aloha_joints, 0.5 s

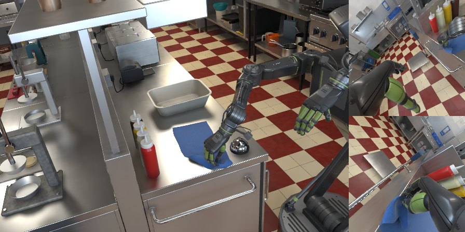R joints 92 5 -101 58 64 -60 49, 660 -2 953, 3 -14 -99, 98 20 0, 0, tips 16 43 122, 23 57 126, 5 55 125, -13 49 122, -27 52 109. L joints 124 63 -81 113 91 -96 50, 423 272 1230, 0 0 -100, -100 0 0, 96, tips 15 12 123, 21 -106 124, 4 -106 125, -13 -107 122, -28 -104 102. Torso joints 427. Camera 1050 969 1836, -20 -83 -52, -94 31 -12
[2.170, 1.103, -1.422, 1.969, 1.591, -1.679, 0.866, 1.00, 0.015, 0.012, 0.123, 0.021, -0.106, 0.124, 0.004, -0.106, 0.125, -0.013, -0.107, 0.122, -0.028, -0.104, 0.102, 1.599, 0.089, -1.765, 1.010, 1.112, -1.052, 0.859, 0.00, 0.016, 0.043, 0.122, 0.023, 0.057, 0.126, 0.005, 0.055, 0.125, -0.013, 0.049, 0.122, -0.027, 0.052, 0.109, 0.427]

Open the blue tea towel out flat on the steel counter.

[2.170, 1.103, -1.422, 1.969, 1.591, -1.679, 0.866, 1.00, 0.015, 0.012, 0.123, 0.021, -0.106, 0.124, 0.004, -0.106, 0.125, -0.013, -0.107, 0.122, -0.028, -0.104, 0.102, 1.576, 0.056, -1.769, 0.971, 1.094, -1.038, 0.868, 0.00, 0.020, 0.078, 0.102, 0.019, 0.032, 0.114, 0.005, 0.044, 0.119, -0.013, 0.049, 0.122, -0.027, 0.052, 0.109, 0.427]
